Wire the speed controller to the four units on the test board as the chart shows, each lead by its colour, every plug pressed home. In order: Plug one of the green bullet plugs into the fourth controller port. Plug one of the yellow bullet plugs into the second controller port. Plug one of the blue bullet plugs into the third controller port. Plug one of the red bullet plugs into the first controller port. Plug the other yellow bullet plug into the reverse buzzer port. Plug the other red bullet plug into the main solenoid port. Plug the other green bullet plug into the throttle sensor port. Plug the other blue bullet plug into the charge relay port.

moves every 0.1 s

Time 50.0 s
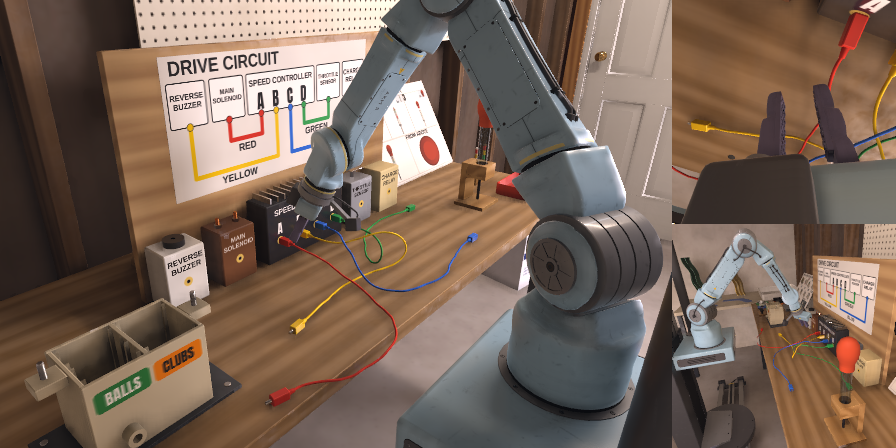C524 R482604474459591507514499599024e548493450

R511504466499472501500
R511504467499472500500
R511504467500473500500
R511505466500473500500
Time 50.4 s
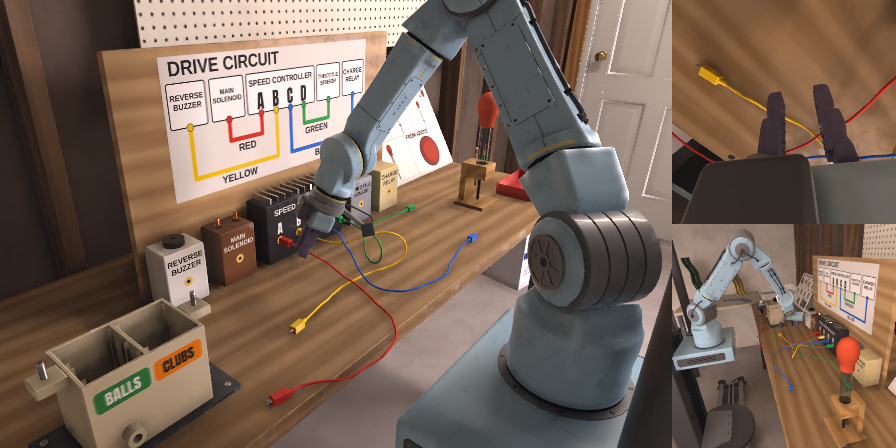C524 R487606459459591489472499596024e557495456

R510506466499473500500
R507508468499472500500
R506510469499473500500
R504514472500474500500
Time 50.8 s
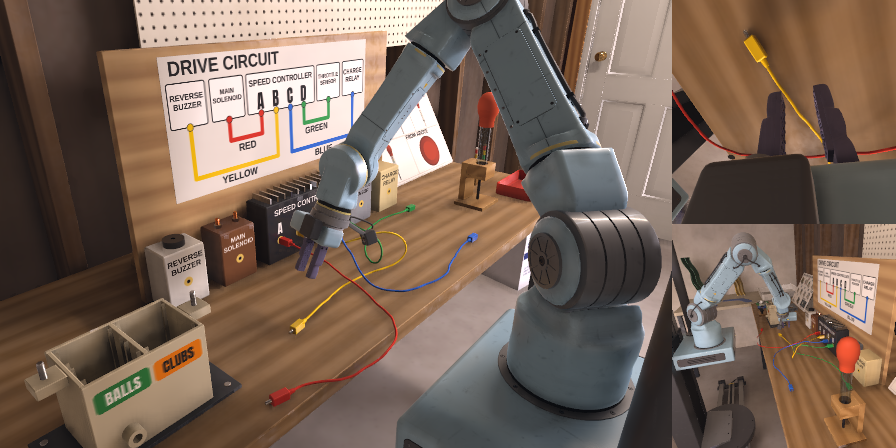C524 R490609445467591473436500577024e558499460

R503516475500476500500
R500516482500484500500
R498515488500492500500
R499510494500497500500
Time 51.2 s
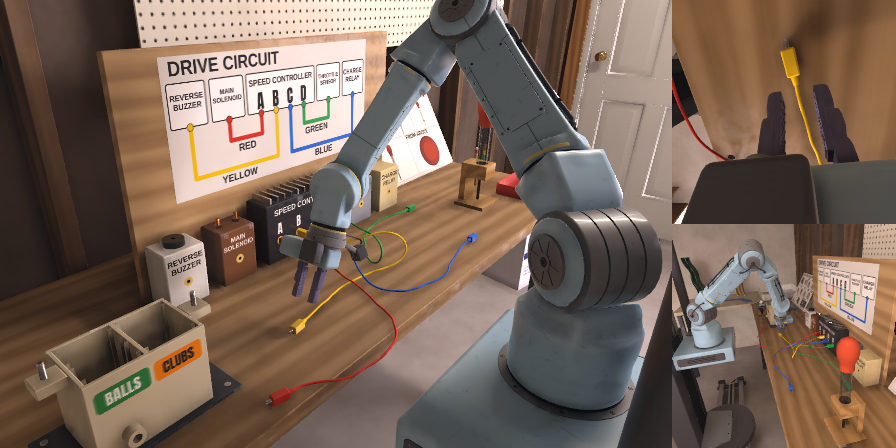C524 R490616437475591466418499558024e552505464

hold
hold
hold
R499503499500499499500
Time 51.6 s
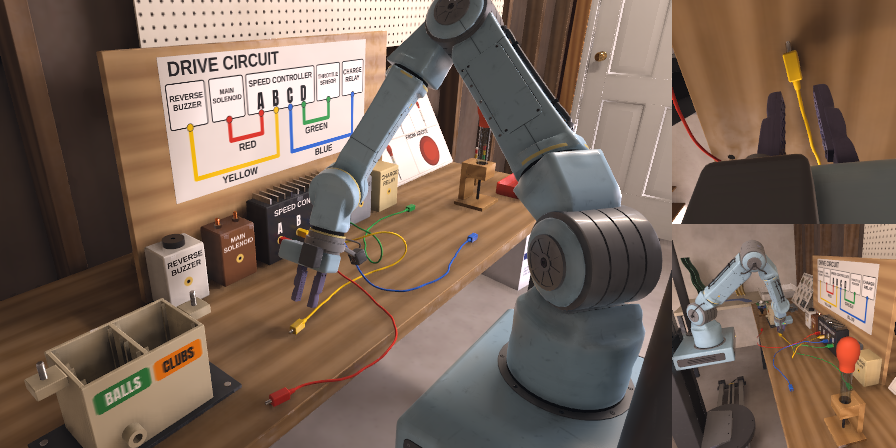C524 R490617436475591466418499557024e552506464

R498507497500497499500
R496512496500495500500
R496514495500495501500
R496514494500497500500
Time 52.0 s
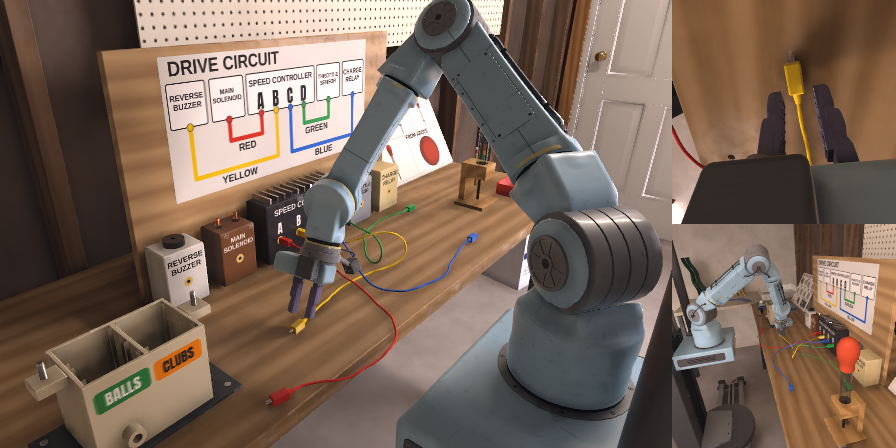C524 R489622434478591464414500552024e548510465

R496513495
R497510497
R499507498
R499503499
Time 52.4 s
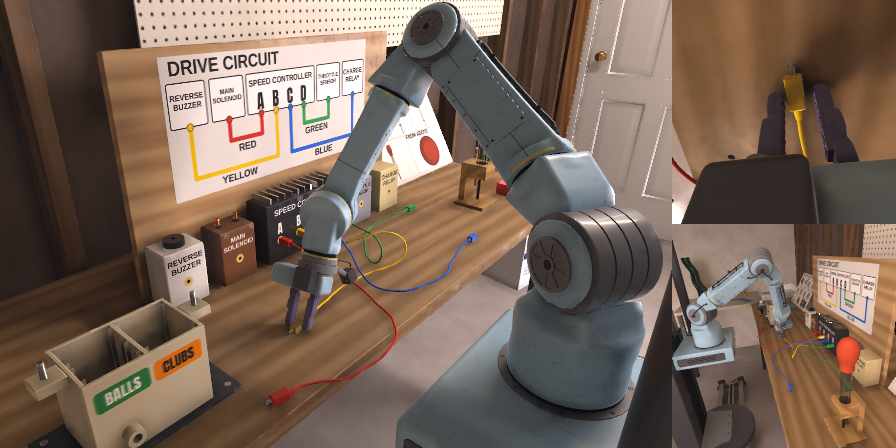C524 R488626433478591464414500551024e544513466

hold
R500500500
R500500500500500500476
hold
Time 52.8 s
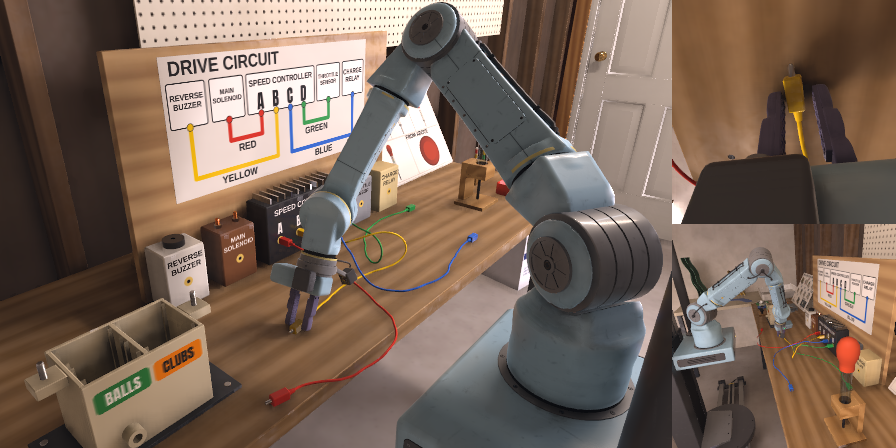C524 R488626433478591464414500551019e543513466

hold
hold
hold
hold
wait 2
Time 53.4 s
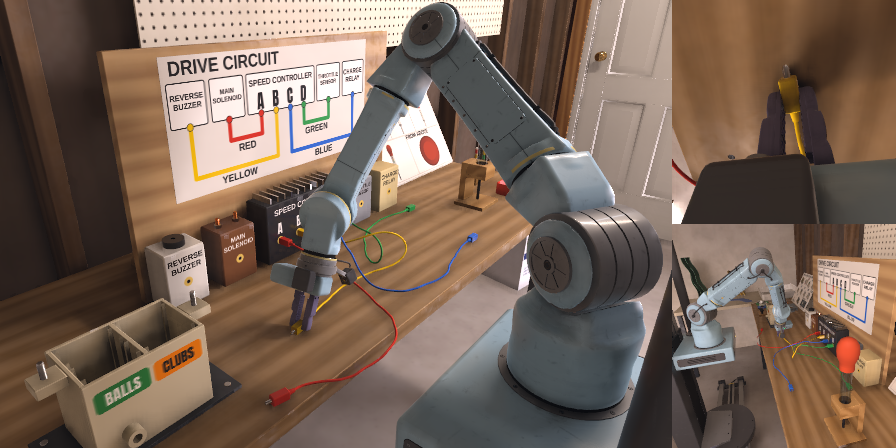C524 R488626433478591464414500551013e543513466

R500492499500502500500
R499484498500506500500
R497478498500514500500
R494476498500521500500
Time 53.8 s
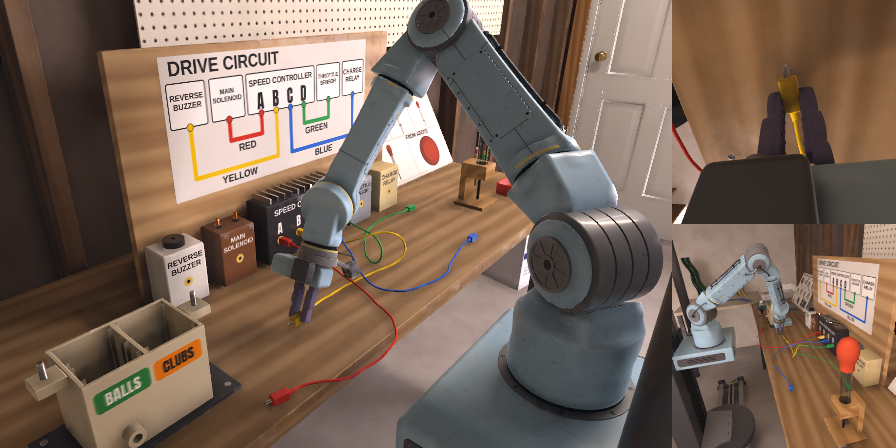C524 R487620432475591467420500561013e545507462

R490476499500524500500
R486478500500524500500
R480482501500525500500
R477487501500526500500
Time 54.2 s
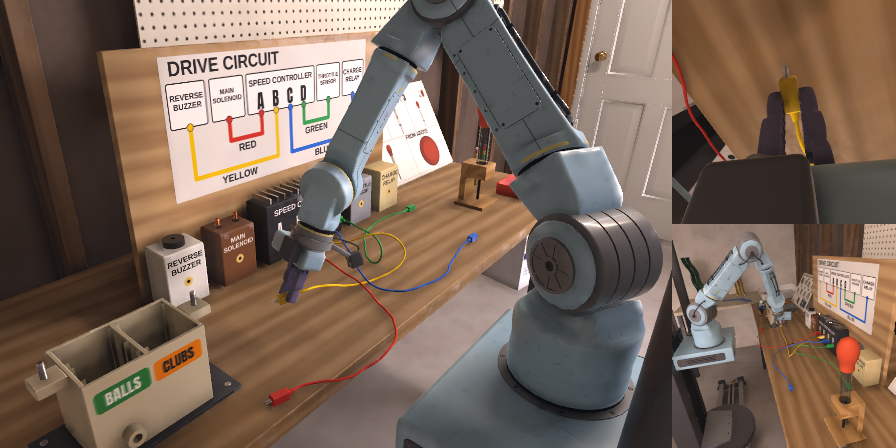C524 R481611432464591478448500585013e543496451

R474493503500526500500
R472496504500526501500
R471499504500525500500
R471501504501525500500
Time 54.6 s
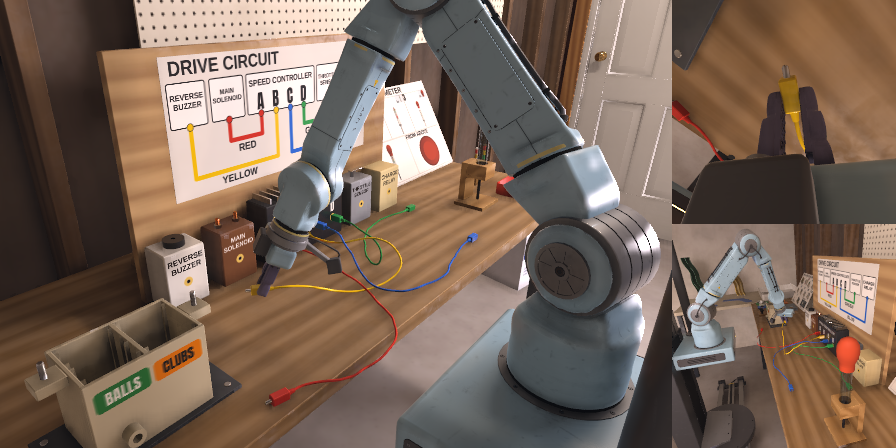C524 R469609434458590493485501599013e532492438

R470502504501526500500
R471502504501526500500
R472503505500526500500
R473505506500525499500
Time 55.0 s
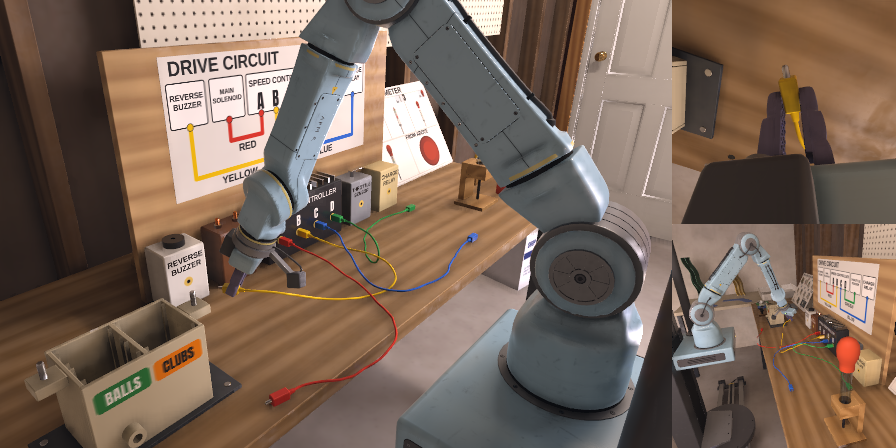C524 R456610436458590510524501597013e517493421

R473507508501525499500
R473509510501525500500
R475509511501523500500
R479509511500518500500
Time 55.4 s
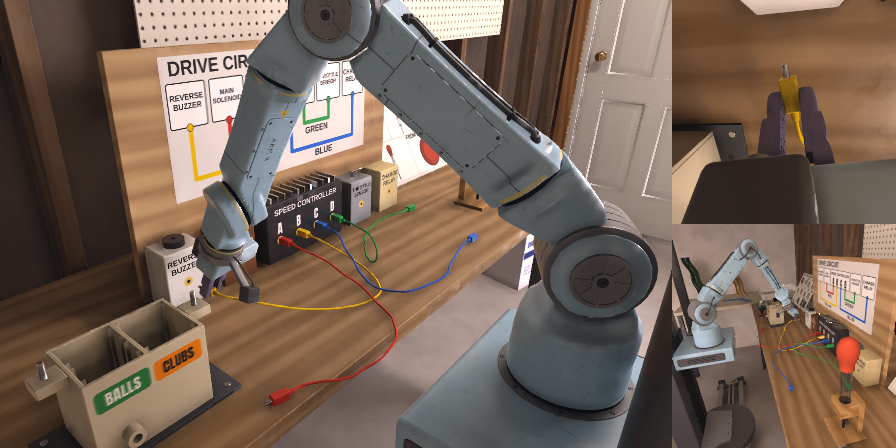C524 R445613440465591524558500582013e502500403

R483509508500510500500
R489509507
R494505504501501500500
hold
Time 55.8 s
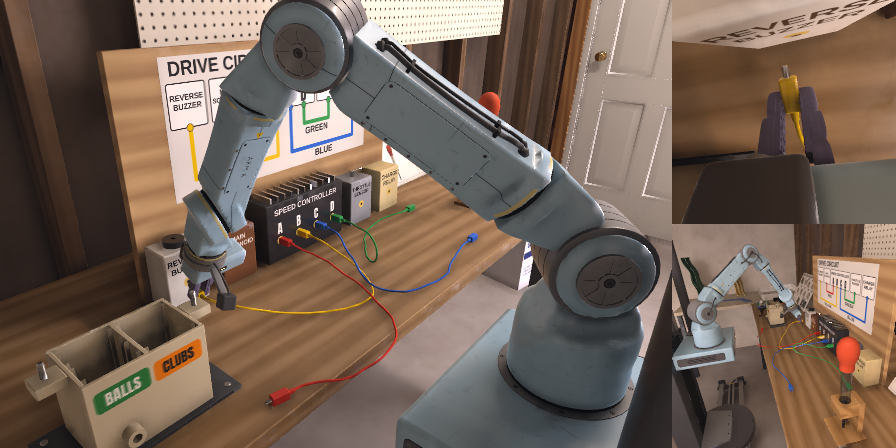C524 R440617443468590528565500576013e497506398

R500500500500500500500
hold
hold
R500499502
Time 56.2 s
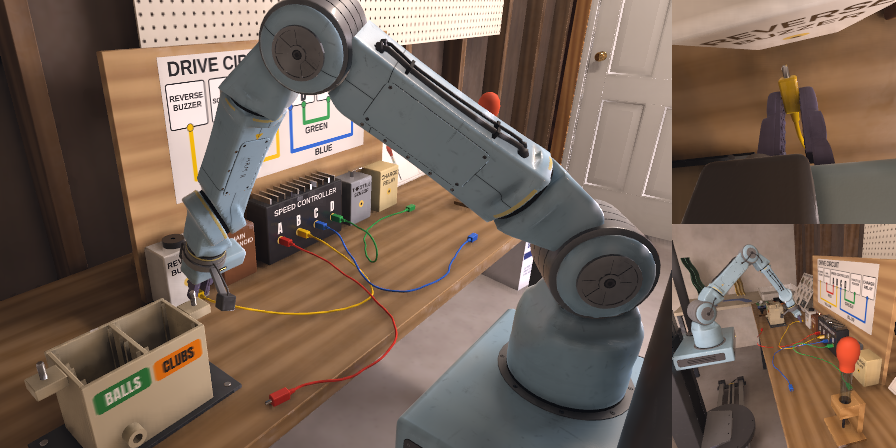C524 R440617443468590528565500576013e497506398

R501499505
R501499506
R501498505
R501498506
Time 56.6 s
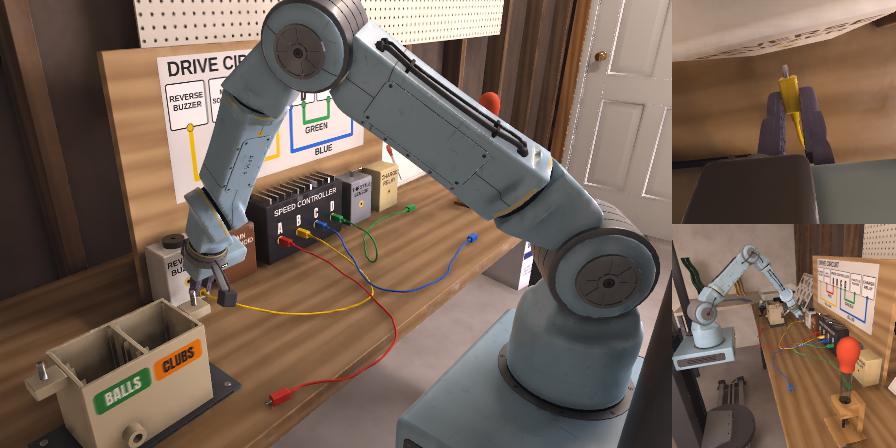C524 R440616445468590528565500576013e497506400

R501499506
R498500505
R496500503
R496500503
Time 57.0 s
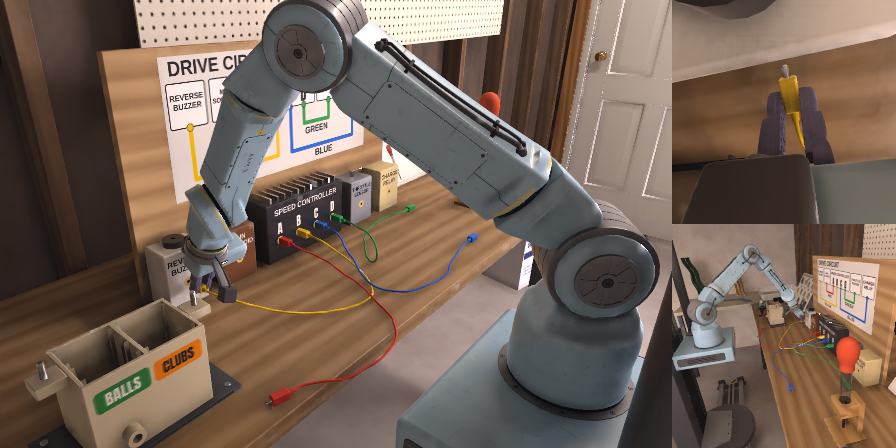C524 R439616447468591528565500576013e497507401

R496500504
R495500504
R496501504
R495501504
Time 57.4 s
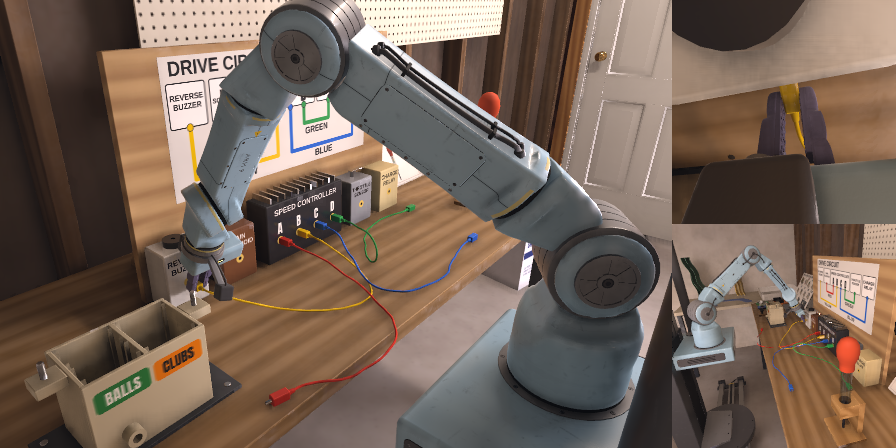C524 R438616449468591528565500576013e496508401

R494501505
R493501506
R493501507
R493501506
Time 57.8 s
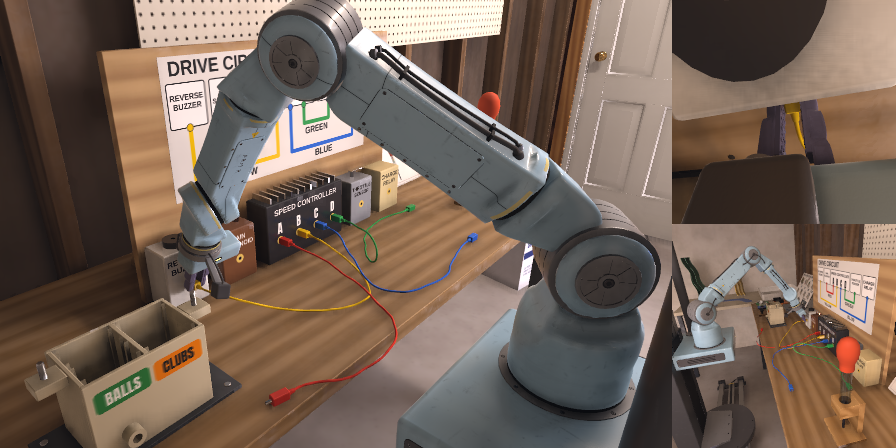C524 R436616450468591527565500576013e495509402

R499501501500500500500
hold
hold
hold
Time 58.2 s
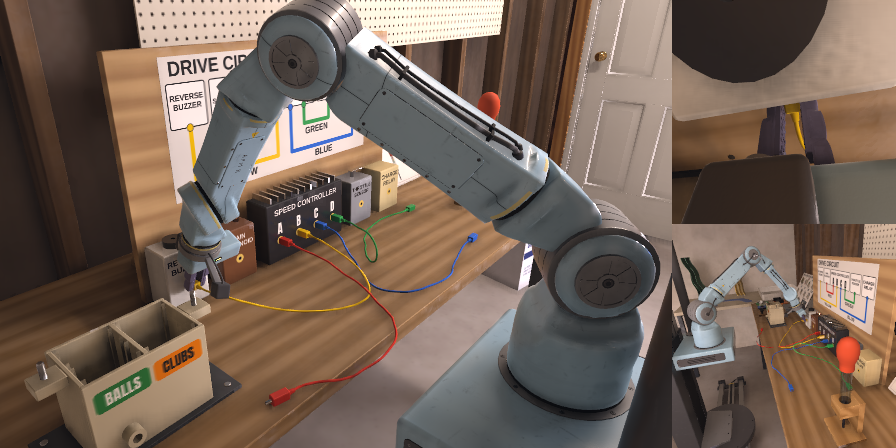C524 R436616450469591527566500576013e495509402

hold
hold
R500501501501500501500
R501501500
hold
